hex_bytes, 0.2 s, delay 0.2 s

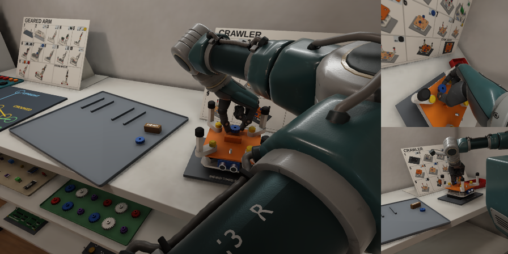R 108 294 476, 0 100 1, 98 0 19, 11, tips 16 28 124, 16 64 125, 6 45 63, -10 43 56, -22 42 51. Camera 377, -1 53 85, 100 1 0

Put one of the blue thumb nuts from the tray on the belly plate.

7FF8027F38137FD293D737FD7EB8007FD816800800800800800800800800800800
